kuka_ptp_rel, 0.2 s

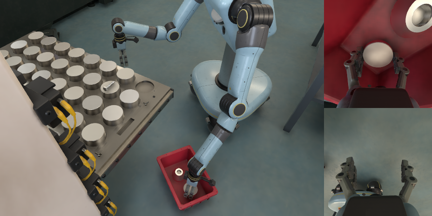R joints 55 0 84 0 -110 0, 628 -241 355, 0 0 -100, 0 -100 0, 104. L joints 36 24 32 32 -41 -63, 404 509 25, 6 5 -100, -57 -82 -8, 72. Torso joints 5. Camera 652 953 1204, -15 -66 -74, -97 22 -1

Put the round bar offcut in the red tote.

L: PTP_REL {A1 2.66, A2 -0.40, A3 -5.38, A4 0.93, A5 2.41, A6 -2.68}
L: GRIP(62.4)
